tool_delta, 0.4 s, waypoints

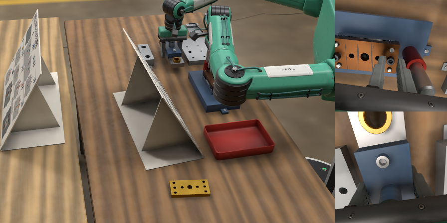R 62 930 1614, 0 100 0, -97 -1 -24, 56. L 212 870 1428, 0 100 0, -18 0 98, 19. Camera 958, 3 61 79, 100 -5 0

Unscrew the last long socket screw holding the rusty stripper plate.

R501500492500500500490 L500499499500500483481
